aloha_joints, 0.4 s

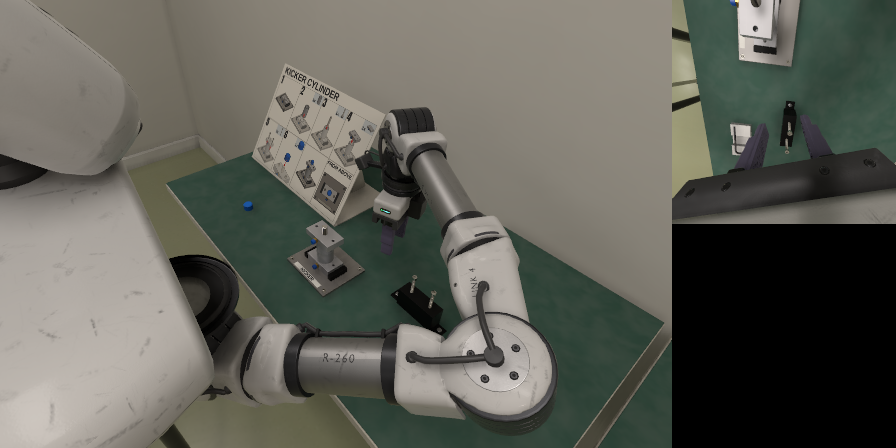R joints 56 108 -71 120 -65 96 -47, 620 55 164, 0 0 -100, 91 42 0, 45. Torso joints 579. Base. Camera 231 -327 669, 42 62 -66, 83 -55 1
[0.981, 1.889, -1.246, 2.087, -1.130, 1.683, -0.820, 0.41, 0.579, 0.000, 0.000, 0.000]

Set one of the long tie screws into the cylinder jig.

[1.048, 1.905, -1.277, 2.056, -1.133, 1.661, -0.654, 0.32, 0.579, 0.000, 0.000, 0.000]
